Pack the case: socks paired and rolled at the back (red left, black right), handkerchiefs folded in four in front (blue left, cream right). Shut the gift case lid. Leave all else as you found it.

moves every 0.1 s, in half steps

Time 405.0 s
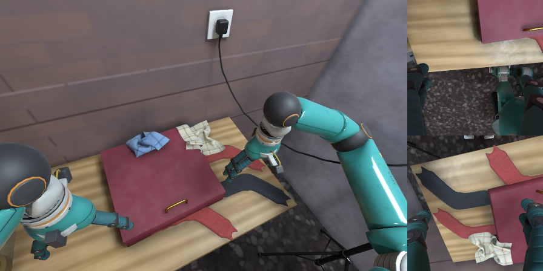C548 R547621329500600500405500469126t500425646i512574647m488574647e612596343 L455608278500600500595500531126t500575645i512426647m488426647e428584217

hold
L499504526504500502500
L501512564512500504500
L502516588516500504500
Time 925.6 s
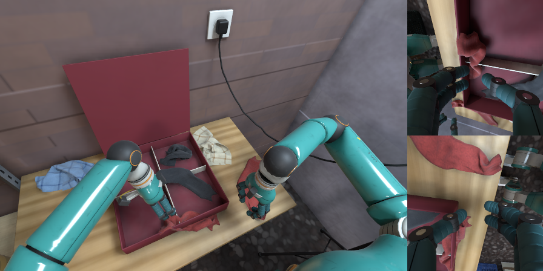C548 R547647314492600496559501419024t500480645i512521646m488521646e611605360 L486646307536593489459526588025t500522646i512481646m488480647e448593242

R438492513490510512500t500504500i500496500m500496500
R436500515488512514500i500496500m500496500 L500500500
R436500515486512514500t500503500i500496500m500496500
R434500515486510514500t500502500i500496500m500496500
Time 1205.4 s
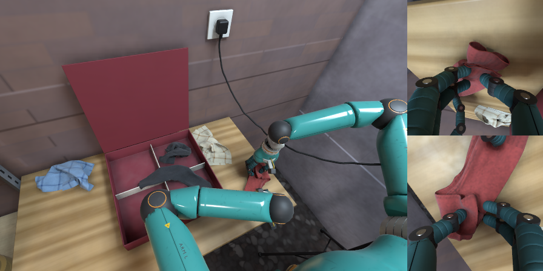C548 R569667357498600500401498489023t500479646i512519647m488519647e640584358 L561670329503587549405518473012t500515645i512486647m488486646e485624299

R498486496502496482500m500502500
R498486494502494482500t500496500i500504500m500504500 Li500499500
R502490494500488492500t500494500i500506500m500506500e486486498
R510496492500480500500t500497500i500504500m500504500
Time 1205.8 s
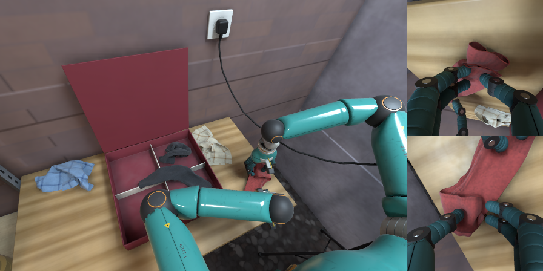C548 R569665356509600502402509485030t500475646i512523647m488522647e634582358 L561670329503587549405519473012t500515645i512486647m488486646e485624299

R514498492500476504500t500492500i500509500m500509500
R512500494498476506500t500497500i500504500m500504500
R512502498498476506500t500490500i500510500m500511500
R514506500498474506500t500497500i500503500m500503500 Lt500502501
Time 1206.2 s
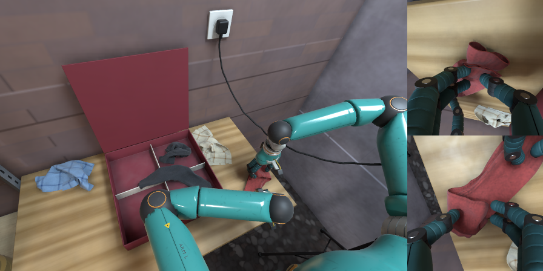C548 R571664354505600502405506468044t500469646i512530647m488530647e640582357 L561670329503587549405518473012t500515645i512486647m488486646e485624298

R514506500498472508500t500490500i500510500m500510500
R512506502496474508500t500497500i500503500m500503500
R510510502494478510500t500490500i500510500m500511500
R508516502492484514500t500497500i500503500m500504500
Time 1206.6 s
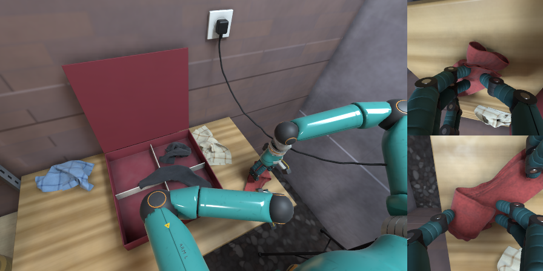C548 R574666354498600499414498449061t500460646i512538647m488539647e646585357 L561670329503587549405518473012t500515645i512486647m488486646e485624298

R506520504492486514500t500492500i500508500m500508500
R504518504492488514500t500496500i500504500m500504500
R502514502494492508500i500504500 Lt500501501
R502508500
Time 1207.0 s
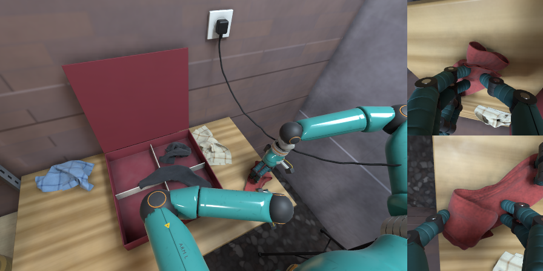C548 R575670355490599493420488442074t500454646i512545647m488545647e652588357 L561670329503587549405518473012t500515645i512486647m488486646e485624298

R500504500
hold
Rt500499500 Lt500502501
R500504500 Li500501500
R500504500498502502500
R502498500496504508500
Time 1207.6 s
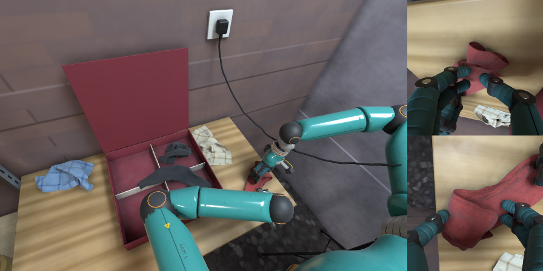C548 R575670355489599493420487442075t500453646i512545647m488545647e652588357 L561670329503587549405518473012t500515646i512486647m488486646e485624298

R502492502492508514500
R502488500490510516500t500504500i500497500m500498500
R504486502490510516500t500507500i500495500m500496500
R506488504490514518500t500509499i500493499m500494499
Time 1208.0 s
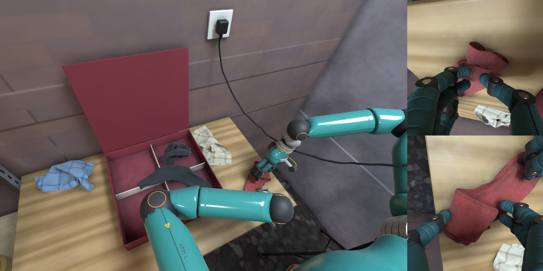C548 R575667355477596487418473450068t500457646i512542647m488543647e659589355 L561670329503587549405518473012t500515646i512486647m488486646e485624298

R510492508490518518500t500500499i500500499m500500499
R512496508490520518500t500503500i500497500m500497500
R510496508490520518500m500497500
R508498510492520516500t500504500i500497500m500497500
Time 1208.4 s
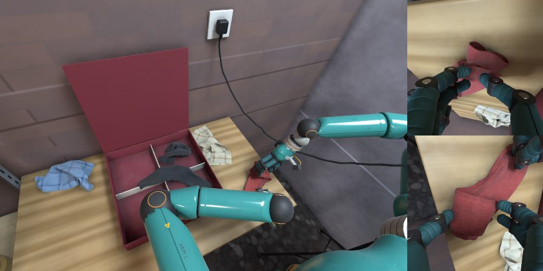C548 R577666357462591485416459465061t500461645i512539646m488539647e669591351 L561670329503587549405518473012t500515646i512486647m488486646e485624298

R506502512496520512500t500503500i500497500m500497500 Li500499500
R506504512496522510500i500499500m500499500 Lt500502500
R508506510496522508500t500505500i500496500m500496500
R506510510500522498500i500495500m500495500e504492494
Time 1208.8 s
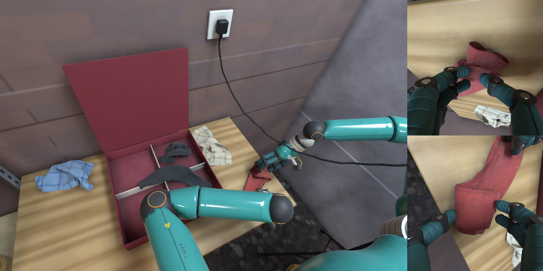C548 R579667359454588489414453480055t500465645i512536646m488537647e674592348 L561670329503587549405518473012t500515645i512486646m488486646e485624298

R504516508502520486500t500505500m500495500
R498514504505512476500t500505500i500495500m500495500 Li500500501
R496514500505504470500t500504500i500492500m500491500
R492510498504500480500t500504501i500489500m500489500 Lt500502501
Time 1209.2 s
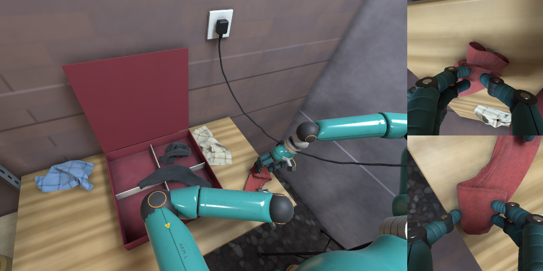C548 R578669360469595495406469485040t500472645i512529646m488529647e667590351 L561670329503587549405518473012t500515645i512486647m488486646e485624299

R488506498502500492500t500503501i500489500m500492500
R488502498500500492500t500503501i500495500m500495500
R490500500500500486500t500504500i500495500m500495500
R490496500502500482500t500505500i500495500m500495500
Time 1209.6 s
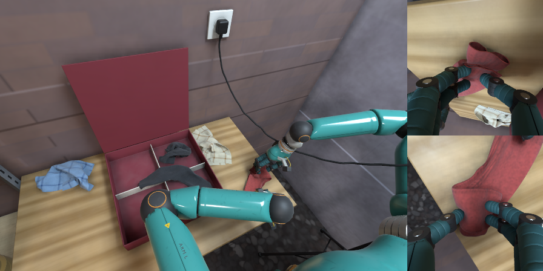C548 R576669360477597496404477485028t500476645i512521647m488521647e661589353 L561670329503587549405518473012t500515645i512486647m488486646e485624299

R490494498504500480500t500505500m500495500 Li500499500
R492494498505500476500t500505500i500495500m500495500 Lt500501501
R492496498505500474500t500505500i500495500m500495500
R492496500505500472500t500505500i500495500m500495500
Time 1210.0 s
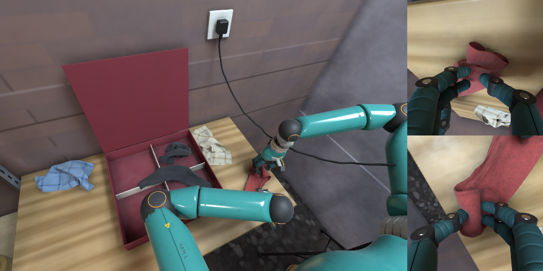C548 R575668359492600499401492485018t500481645i512517647m488517647e651586356 L561670329503587549405518473012t500515646i512486647m488486646e485624299

R492496500505500472500t500505500i500495500m500494500
R494496500505500474500t500505500i500495500m500495500
R496498500502500478500t500501500i500499500m500498500
Rt500505498i500496498m500496498
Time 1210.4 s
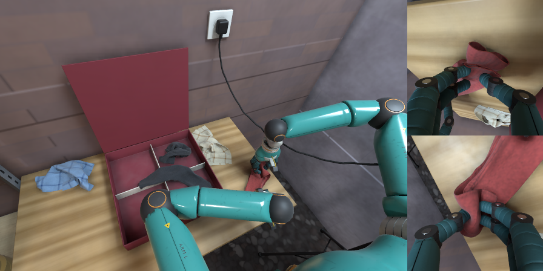C548 R574667359511599502402511485010t500485646i512513647m488512647e638584358 L561670329503587549405518473012t500515646i512486647m488486646e485624299

Rt500509496i500493497m500493497
R500500500t500510496i500492497m500492497 Li500500499
Re494492498
Rm500494498
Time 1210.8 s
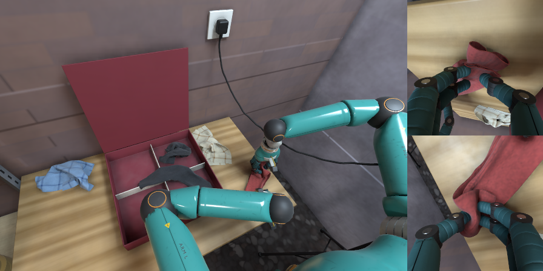C548 R574667359512599502402513485005t500488645i512510646m488510646e637584358 L561670329503587549405518473012t500515646i512486646m488486646e485624299

hold
R502502500500500498500 Lt500502500
Li500500501
hold
hold
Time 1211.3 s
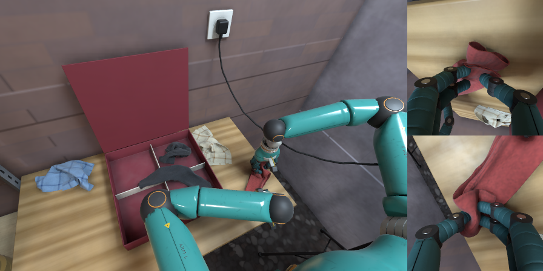C548 R574667359513599502402513485005t500488645i512510646m488510646e637583358 L561670329503587549405518473012t500515645i512486646m488486646e485624299

R500492496500486500500
R498484490500472500500
R496482490502470500500
R496486492500472500500
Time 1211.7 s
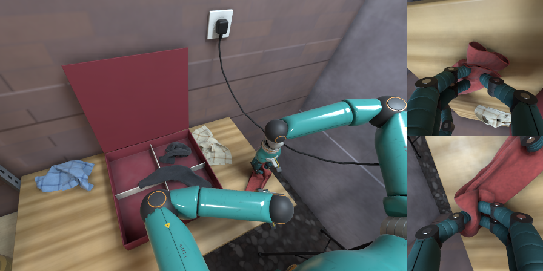C548 R574665358513599504405513472005t500488645i512510646m488510646e637582357 L561670329503587549405518473012t500515645i512486647m488486646e485624299

R496488494500472500500
R494490494500472500500
R492494492500472500500 Lt500501501
R492496490500472500500
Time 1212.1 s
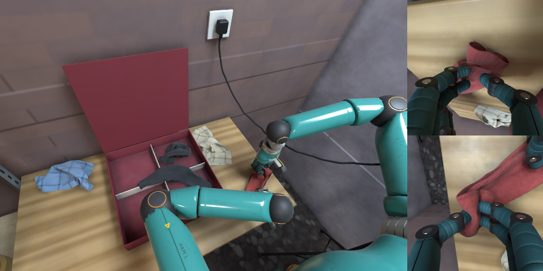C548 R573662357512599507413513453005t500488645i512510646m488510646e637582357 L561670329503587549405518473012t500515645i512486647m488486646e485624299

R494496490500470500500e496494498
R494496490500470500500e496492498
R492498490500470500500
R492498490502472498500
